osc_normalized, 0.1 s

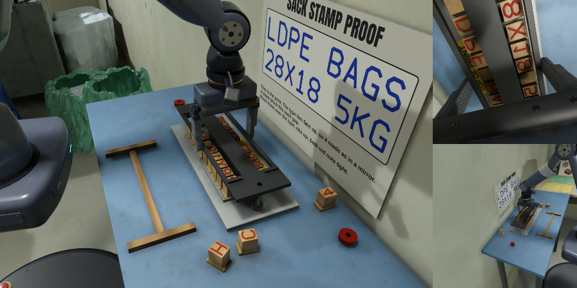R 506 -1 70, 0 0 -100, -98 -21 0, 105. Camera 387 -552 460, 15 80 -59, 98 -18 -1

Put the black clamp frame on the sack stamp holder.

[-0.005, -0.007, -0.015, 0.000, 0.000, 0.000, -0.67]
